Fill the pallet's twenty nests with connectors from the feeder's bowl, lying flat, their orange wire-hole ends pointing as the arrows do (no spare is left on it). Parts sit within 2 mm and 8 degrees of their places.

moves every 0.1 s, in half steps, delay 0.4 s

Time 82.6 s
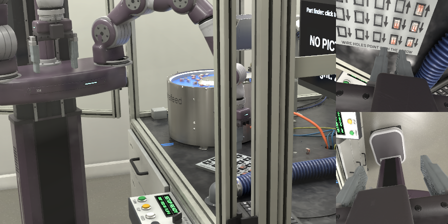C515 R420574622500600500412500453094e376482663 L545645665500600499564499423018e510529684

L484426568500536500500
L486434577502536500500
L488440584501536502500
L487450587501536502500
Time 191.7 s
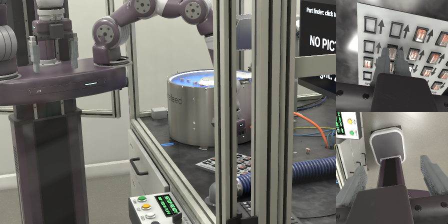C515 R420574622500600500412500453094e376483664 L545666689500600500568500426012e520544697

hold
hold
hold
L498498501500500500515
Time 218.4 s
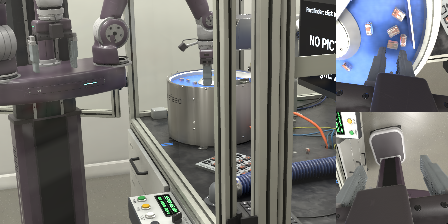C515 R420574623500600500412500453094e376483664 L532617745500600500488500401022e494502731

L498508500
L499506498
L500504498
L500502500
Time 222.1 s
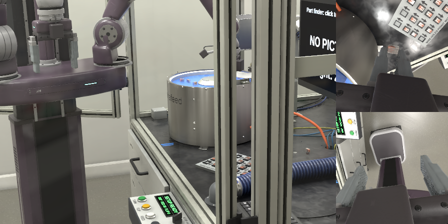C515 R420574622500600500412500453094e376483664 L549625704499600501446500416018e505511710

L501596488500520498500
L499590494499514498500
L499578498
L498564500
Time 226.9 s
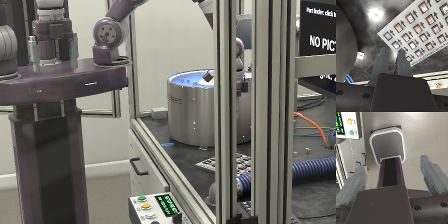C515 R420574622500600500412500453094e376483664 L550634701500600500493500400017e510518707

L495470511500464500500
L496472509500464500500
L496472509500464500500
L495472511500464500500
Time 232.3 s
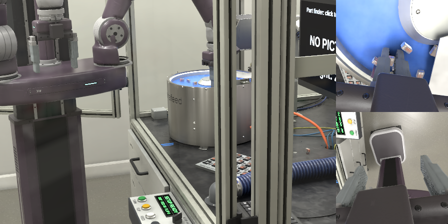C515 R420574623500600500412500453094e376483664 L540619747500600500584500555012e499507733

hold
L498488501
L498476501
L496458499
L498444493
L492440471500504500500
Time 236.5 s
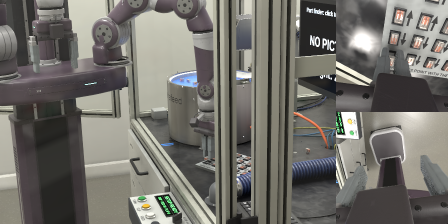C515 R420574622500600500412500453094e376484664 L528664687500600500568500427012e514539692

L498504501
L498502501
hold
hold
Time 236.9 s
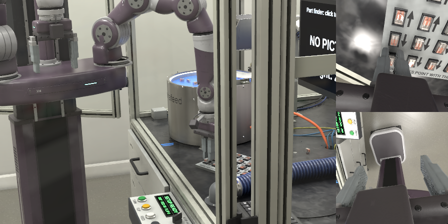C515 R420574622500600500412500453094e376484664 L528666687500600500567500426012e515541692

hold
L498498501500502500506
hold
hold
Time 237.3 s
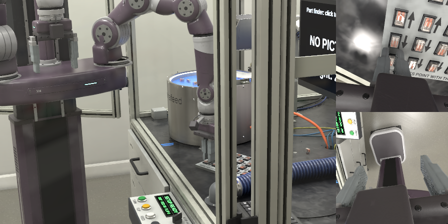C515 R420574622500600500412500453094e376484664 L528667687500600500567500426012e515541692

L498498500
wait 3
L498488501
L498474500
L498456500
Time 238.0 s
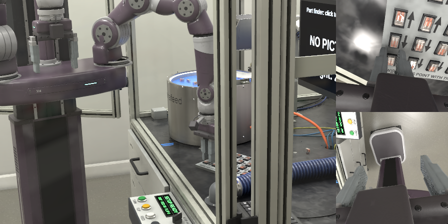C515 R420574622500600500412500453094e376484664 L528667687500600500567500426018e515541692

L498442501500498500500
L499426506500496500500
L500412508500492500512
L503402513500488500500
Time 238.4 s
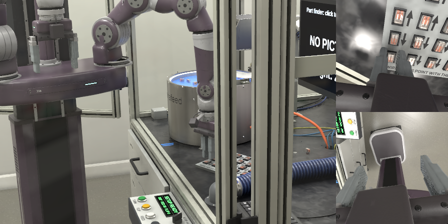C515 R420574622500600500412500453094e376484664 L528662687500600500567500426018e513536692

L506398518500482500500
L508400527500478502500
L510404535501476502500
L512410544501476502500
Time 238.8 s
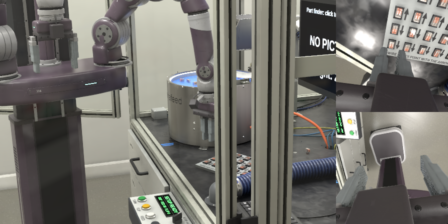C515 R420574622500600500412500453094e376484664 L528644689501600500571499429030e507520696

L514416553502476500500
L518424564502476500500
L521434573500476500500
L523448584500476502500
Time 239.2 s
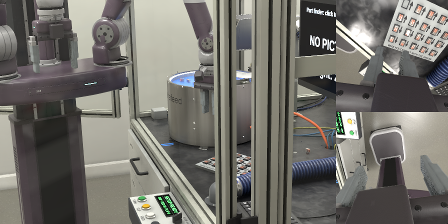C515 R420574622500600500412500453094e376484664 L531624696500600500582500442030e498505704

L526458590501476502500
L528470595502476500500
L528478597502476500500
L528482597502478500500
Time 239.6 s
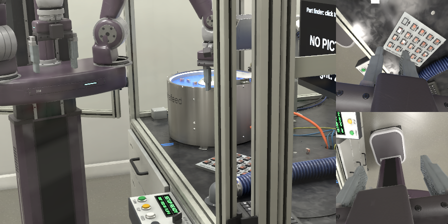C515 R420574622500600500412500453094e376484664 L535610711500600499591499458030e492498714

L528486595502482500500
L528500589502488499500
L526518580504492499500
L516538553
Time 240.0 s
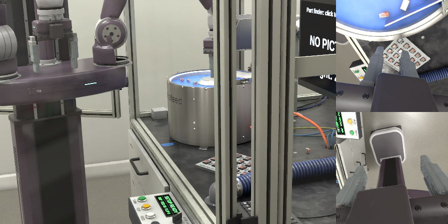C515 R420574623500600500412500453094e376484664 L542605731500600499597500474030e493498724

L507550522
L501542504
L498528500
L496514499
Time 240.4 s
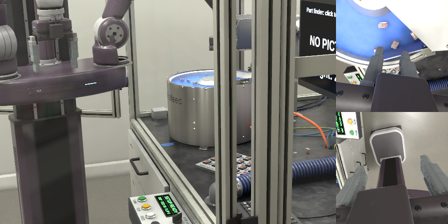C515 R420574623500600500412500453094e376484664 L547610748499600500598501480030e498504732

hold
hold
L498500500
L499504498
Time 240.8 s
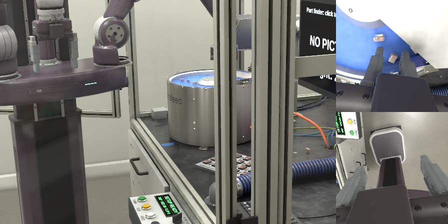C515 R420574622500600500412500453094e376484664 L547615748500600500598500480030e502507733

L499508496
L499508496
L499510498
L499510498
L497508497
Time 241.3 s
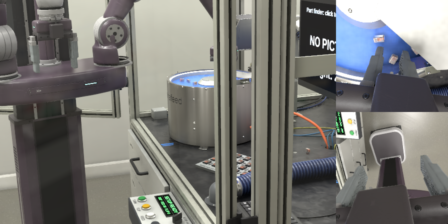C515 R420574623500600500412500453094e376484664 L547616748500600500598500480030e502508733

L496504499
L498502500
hold
hold
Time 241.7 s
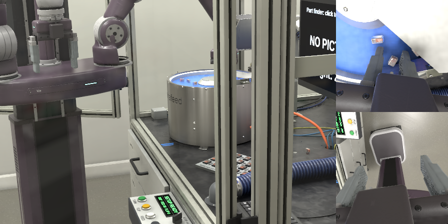C515 R420574623500600500412500453094e376484664 L547619747500600500598500480030e503509733

L498500500500500500493
hold
hold
hold
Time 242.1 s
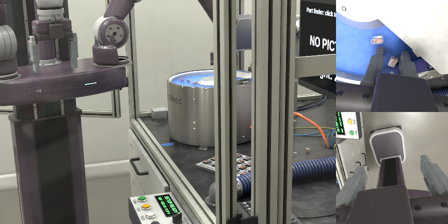C515 R420574623500600500412500453094e376484664 L547619747500600500598500480030e503510733

hold
L498496500500500500493
hold
L498498500
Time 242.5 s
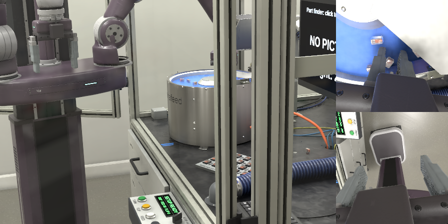C515 R420574623500600500412500453094e376484664 L547620747500600500598500480023e503510733

L498500500500500500493
hold
hold
hold
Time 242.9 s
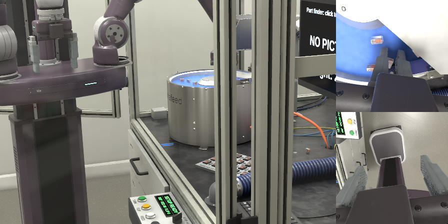C515 R420574623500600500412500453094e376484664 L547619747500600500598500480016e503510733

L498486500
L498472501
L495456505
L495446505
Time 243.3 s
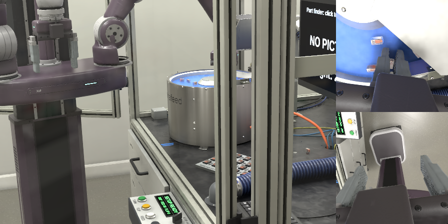C515 R420574623500600500412500453094e376484664 L547620747500600500598500480012e503510733

L497438485500502500500
L500440459500504500500
L501464428500510502500
L502490408500518502500
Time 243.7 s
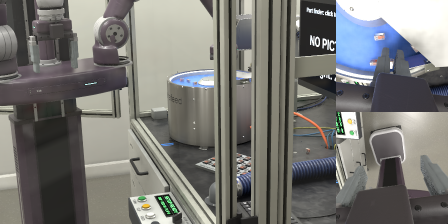C515 R420574622500600500412500453094e376484664 L547611748500600500598500480012e499505732

L504506398498524500500
L504516398498528500500
L502534406498528500500
L501554418498528500500
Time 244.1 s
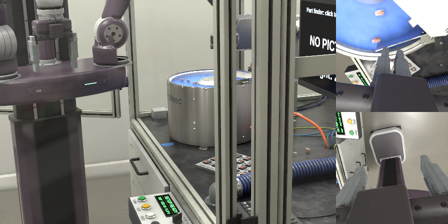C515 R420574622500600500412500453094e376484664 L547604731500600501596501471012e496500725

L503574435498530500500
L505588454498530500500
L503598470498528500500
L500602482499528498500
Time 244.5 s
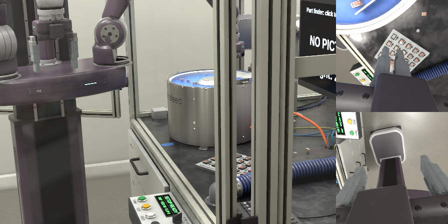C515 R420574622500600500412500453094e376484664 L548611714500600501589501454012e500504715

L497602489499528498500
L496600493499526498500
L495598497500520498500
L496594501500514498500
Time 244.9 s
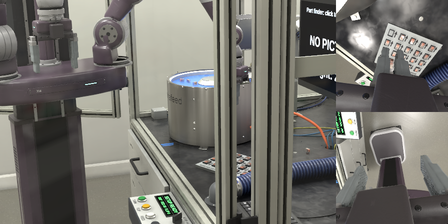C515 R420574622500600500412500453094e376484664 L550634707499600500575501434012e510517711

L497580503
L497562503
L497546503
L496532501
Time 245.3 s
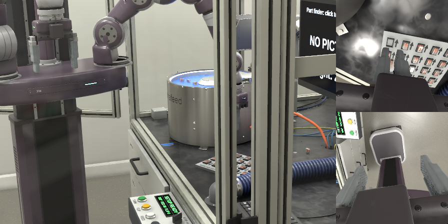C515 R420574622500600500412500453094e376484664 L549652706499600500566501425012e518533709

L496516501
hold
hold
hold
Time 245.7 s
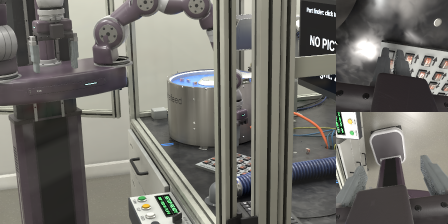C515 R420574622500600500412500453094e376484664 L549664706499600500566501425012e521542709

L498500501
L498504500
L498508500
L498508500
L498506501
L498506501
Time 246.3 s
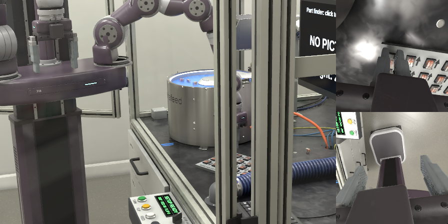C515 R420574622500600500412500453094e376484664 L549665706500600500566501425012e522543709

hold
hold
L496500501
hold
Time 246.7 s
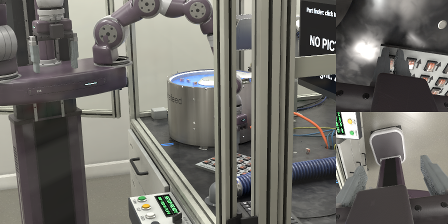C515 R420574622500600500412500453094e376484664 L549666706500600500566500425012e522545709

hold
hold
L496500501
hold
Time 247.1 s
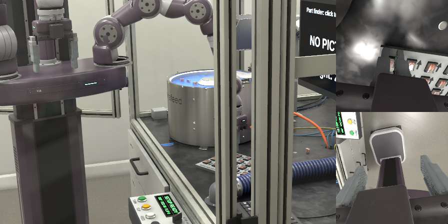C515 R420574622500600500412500453094e376484664 L549667706500600500566500425012e522545709

hold
L496500501
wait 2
L496500501
hold
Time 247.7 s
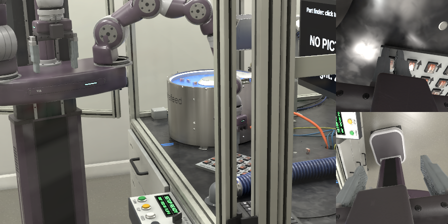C515 R420574622500600500412500453094e376484664 L549667706500600500566500425012e522545709

hold
hold
hold
L498500501
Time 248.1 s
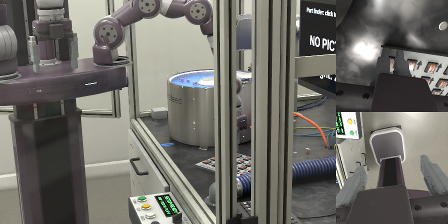C515 R420574622500600500412500453094e376484664 L549667707500600500566500425012e522545709

hold
hold
L498498501
hold
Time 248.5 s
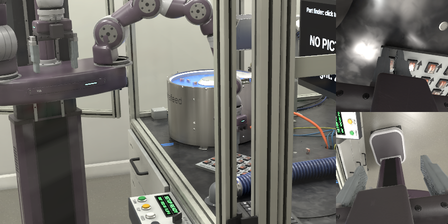C515 R420574622500600500412500453094e376484664 L549667707500600500566500425012e522545709

hold
L498498501500500500514
L498498501500500500507
L500498500
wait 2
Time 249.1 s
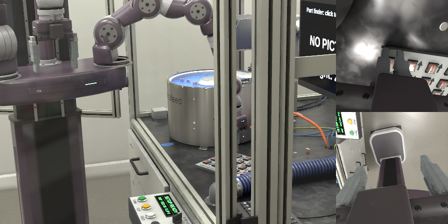C515 R420574622500600500412500453094e376484664 L549667707499600500566501425027e522545709

hold
L498488500
L498476500
L498462500
L497450497500500500514
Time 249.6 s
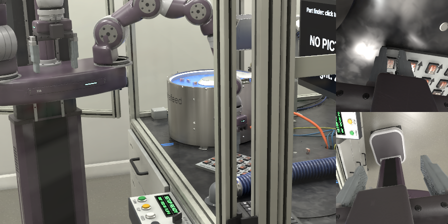C515 R420574622500600500412500453094e376484664 L549667707499600500566501425019e522545709

L494434492
L492422484500500500515
L487418470
L480418456500500500515
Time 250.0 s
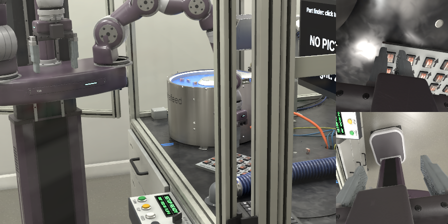C515 R420574622500600500412500453094e376484664 L549658706500600500566500425033e520539709

L472424444
L468434435500500502514
L466444428
L465450424500500502515
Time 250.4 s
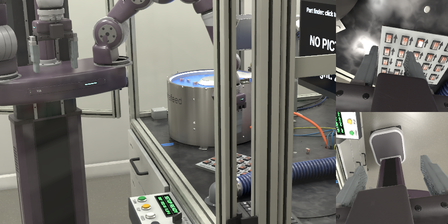C515 R420574622500600500412500453094e376484664 L547643700501600500566500425062e513524706

L461456423
L459460424
L458462426
L462464429
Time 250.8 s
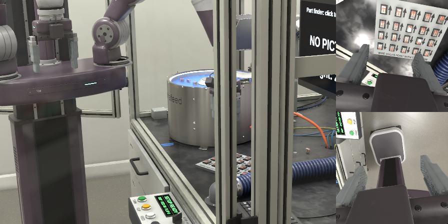C515 R420574622500600500412500453094e376484664 L540631685500600501566500425091e505514697

L469472439
L477478451498500501503
L482484465
L487488476
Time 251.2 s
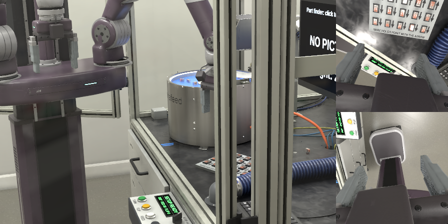C515 R420574622500600500412500453094e376484664 L532623669500600501566500424091e496509689

L493492488
hold
hold
hold
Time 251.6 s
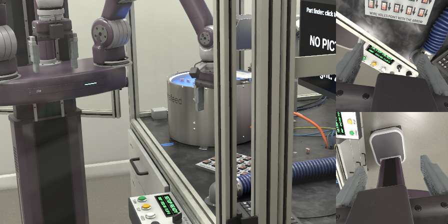C515 R420574622500600500412500453094e376484664 L528619661500600500566500424094e493507686

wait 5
L497498503
hold
hold
hold
hold
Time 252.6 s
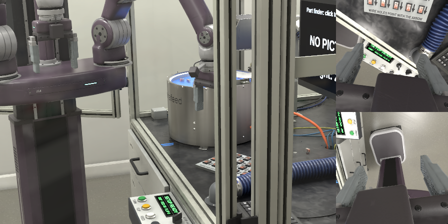C515 R420574622500600500412500453094e376484664 L528619660499600500566500424094e493507686

hold
hold
hold
hold
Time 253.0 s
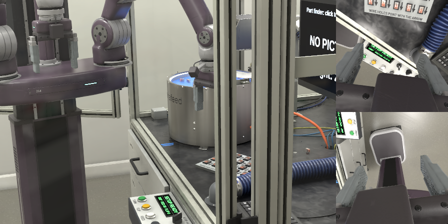C515 R420574622500600500412500453094e376484664 L528619661499600500566500424094e493507686

hold
hold
hold
hold
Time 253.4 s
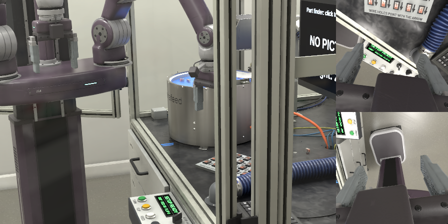C515 R420574622500600500412500453094e376484664 L528619661499600500566500424094e493507686

done
